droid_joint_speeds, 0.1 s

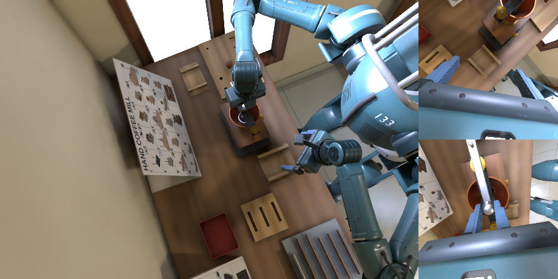R joints 93 49 -78 116 -82 102 -21, 393 -183 225, 0 0 -100, -100 0 0, 24. L joints 99 37 -83 139 -98 73 -129, 317 17 238, 28 -41 -87, -82 -58 0, 110. Torso joints 380. Base. Camera 576 215 1241, -3 -31 -95, -93 37 -9

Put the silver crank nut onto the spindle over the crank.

[-0.01, 0.06, 0.02, 0.07, -0.03, -0.07, 0.35, 0.84, 0.00, 0.00, 0.00, 0.00, 0.00, 0.00, 0.00, 0.00, 0.001, 0.000, 0.000, 0.00]
